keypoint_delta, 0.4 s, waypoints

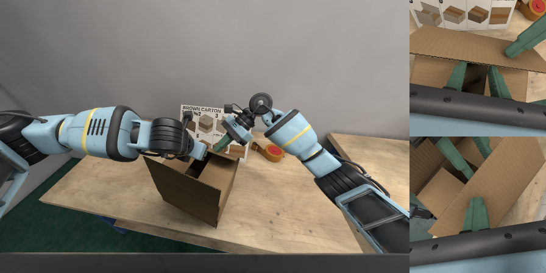R 49 370 350, -65 71 -26, -39 -1 92, 0. L -22 368 337, 30 80 52, 88 -1 -48, 37. Base. Head 0 41. Camera 1438, 0 66 75, 100 0 0

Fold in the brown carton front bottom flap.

R486531487517514499514514507 L446436455493496500562495472 B500500500
